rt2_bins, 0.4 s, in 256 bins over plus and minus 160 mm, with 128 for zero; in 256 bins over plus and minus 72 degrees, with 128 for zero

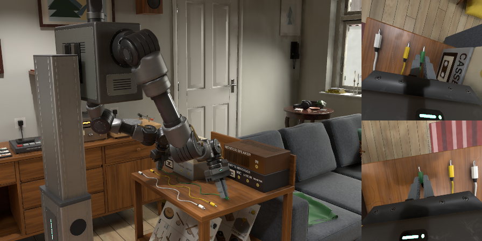R 478 -250 24, 0 -41 -91, -100 1 -1, 10. L 491 238 24, 13 40 -90, 99 -5 13, 11. Base. Camera -582 -1259 645, 62 76 -20, 77 -64 -1

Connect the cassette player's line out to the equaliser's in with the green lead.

0 123 175 157 126 119 162 255 120 140 148 134 126 92 254 128 128 128
